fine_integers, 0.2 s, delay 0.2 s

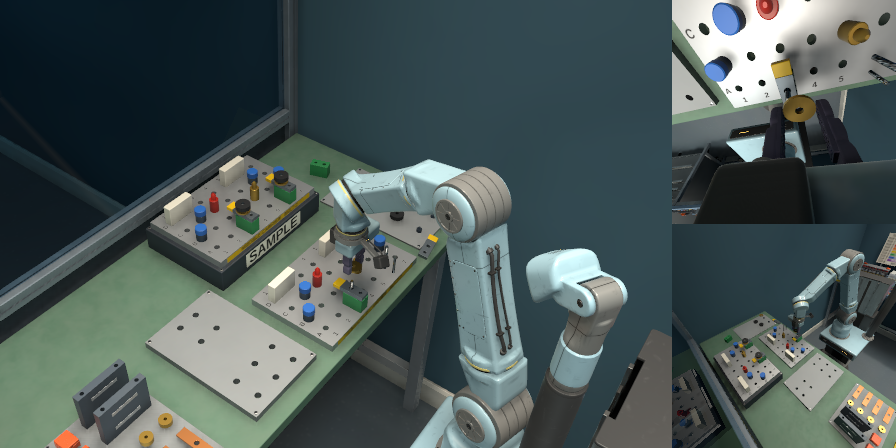R 458 -118 986, 0 -1 -100, -2 -100 1, 32. Base. Camera -135 823 2070, 42 -63 -66, -81 -58 4
45821,-11816,98620,31341,-351,12,3220,0,0,0

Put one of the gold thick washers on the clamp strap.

45218,-10487,96849,31355,39,4,2257,-6,-4,0
